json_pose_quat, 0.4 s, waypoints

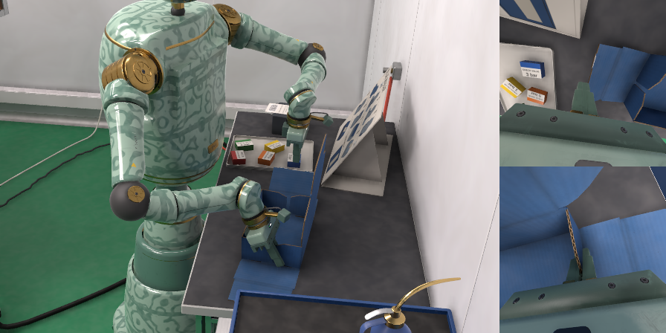R 456 -212 868, 48 8 -88, 17 -99 0, 2. L 350 150 961, -2 9 -100, 20 -98 -9, 0. Base. Camera 920 -1424 1912, -36 78 -51, 90 43 3
{"right": {"position": [0.456, -0.212, 0.868], "rotation": [0.020, -0.965, -0.084, -0.249], "gripper": 0.002}, "left": {"position": [0.350, 0.150, 0.961], "rotation": [0.047, -0.994, -0.100, 0.005], "gripper": 0.000}, "base": [0.000, 0.000, 0.000]}

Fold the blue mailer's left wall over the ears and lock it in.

{"right": {"position": [0.457, -0.214, 0.861], "rotation": [0.009, -0.965, -0.080, -0.250], "gripper": 0.000}, "left": {"position": [0.355, 0.139, 0.906], "rotation": [-0.095, -0.990, -0.100, -0.012]}}
